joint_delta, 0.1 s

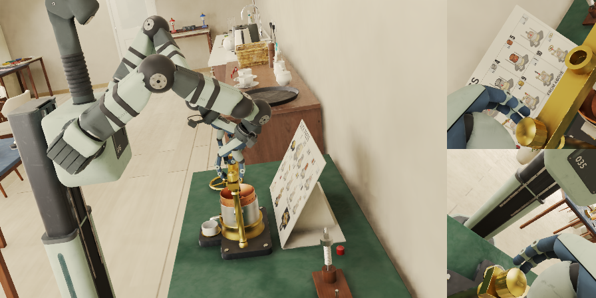R joints 128 3 17 80 -20 -81 -130, 454 -101 263, 0 0 -100, -95 32 0, 42, tips 12 12 105, 20 67 105, 5 67 105, -9 33 55. L joints 146 15 35 130 31 13 -3, 453 101 261, -1 0 -100, -98 21 1, 42, tips 12 -12 104, 20 -66 105, 5 -67 105, -9 -34 55. Torso joints 727. Base. Camera 517 -1233 759, -6 94 -34, 99 1 -15

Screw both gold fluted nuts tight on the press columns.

R499399433459413433365501t500500500i500501500m500500500r500501499 L492426553490625475746500t500501500i500500500m500499500r500500500
